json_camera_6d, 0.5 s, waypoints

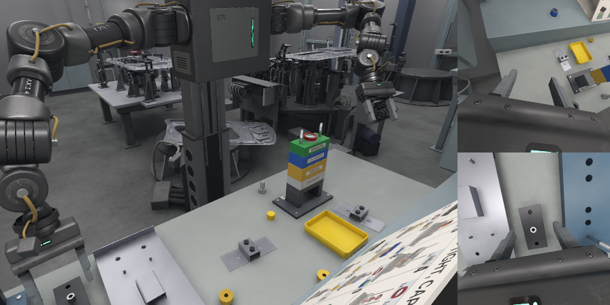R -317 258 528, 19 95 25, -76 30 -57, 76. L 504 -115 898, 11 94 -32, -99 8 -11, 66. Base. Camera 528, -2 -89 -45
{"right": {"position": [-0.317, 0.258, 0.528], "rotation": [0.617, 0.088, -0.782, -0.764, 0.305, -0.569], "gripper": 0.076}, "left": {"position": [0.504, -0.115, 0.898], "rotation": [0.078, -0.325, -0.942, -0.991, 0.076, -0.108], "gripper": 0.066}, "base": [0.000, 0.000, 0.000]}

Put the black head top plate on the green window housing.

{"right": {"position": [-0.311, 0.299, 0.549], "rotation": [0.608, 0.092, -0.789, -0.772, 0.302, -0.560], "gripper": 0.076}, "left": {"position": [0.504, -0.115, 0.898], "rotation": [0.076, -0.325, -0.943, -0.991, 0.076, -0.107], "gripper": 0.066}, "base": [0.000, 0.000, 0.000]}
